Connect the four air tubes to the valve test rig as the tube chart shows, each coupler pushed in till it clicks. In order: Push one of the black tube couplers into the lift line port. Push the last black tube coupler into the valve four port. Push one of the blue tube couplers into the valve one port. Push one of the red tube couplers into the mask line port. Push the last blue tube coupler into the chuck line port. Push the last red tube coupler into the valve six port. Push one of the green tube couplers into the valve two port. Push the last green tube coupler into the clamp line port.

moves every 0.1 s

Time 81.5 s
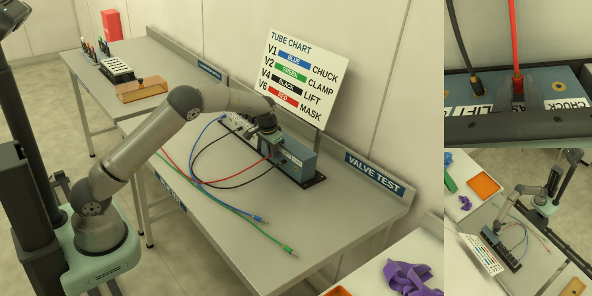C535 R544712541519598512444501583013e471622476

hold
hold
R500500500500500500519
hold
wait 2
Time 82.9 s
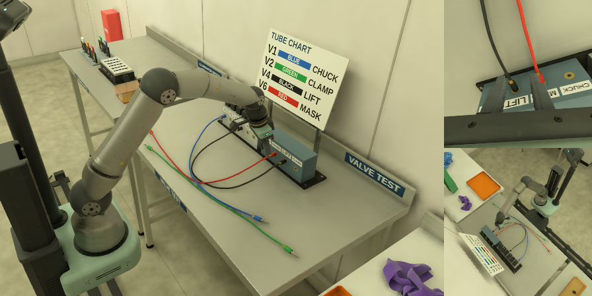C535 R534697525523597506471501596032e455605468

R487496459500517501500
R488499458500517501500
R490502457499518500500
R491504458499518500500
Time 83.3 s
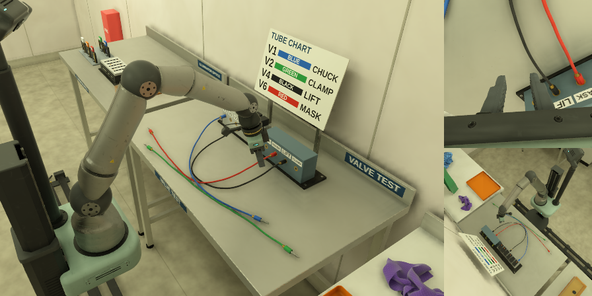C535 R529696506524597500498501600032e446599463

R493505458500518501500
R494507457500518501500
R495510458500518500500
R495512459499518500500
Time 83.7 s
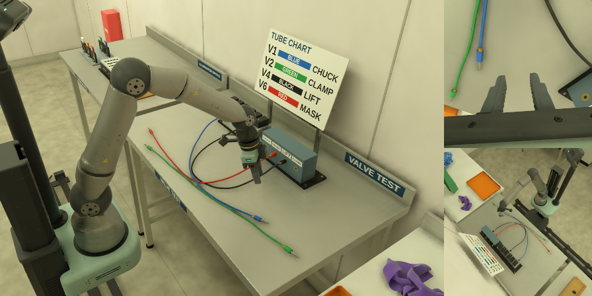C535 R526699488523597494525500597032e441596460

R496515462499517500500
R497518466500516500500
R498521472500514500500
R499522482500510500500
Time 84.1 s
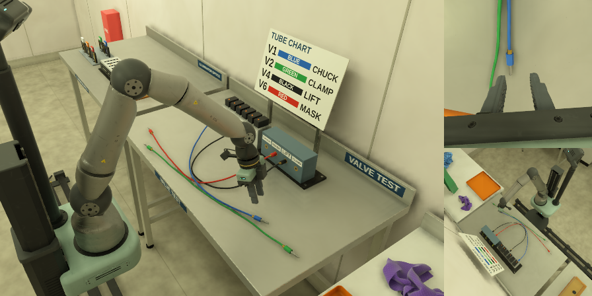C535 R525707472520597488548500588032e443597459

R499518490500506500500e511505499
R499510496
hold
hold
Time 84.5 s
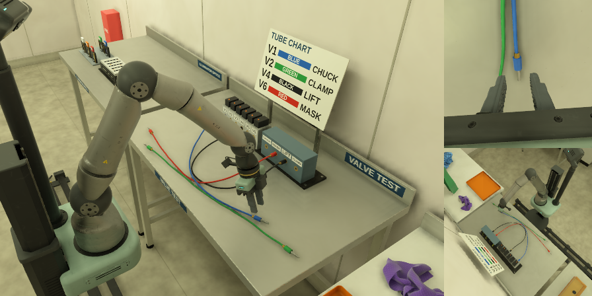C535 R525712470520597487553500585032e446598459

hold
R501510501500501500494
R501520502
R501522502500501500500
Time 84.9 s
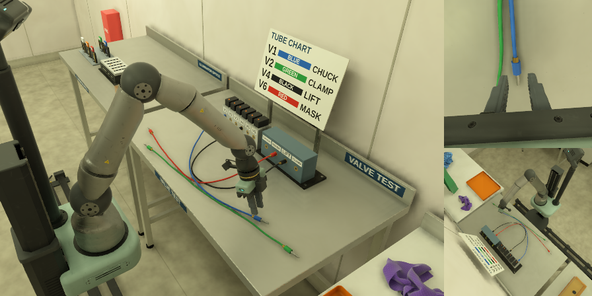C535 R525717471519597487554501584026e448599460

R500519501500501500500
R500517500
R501513500
R500507500
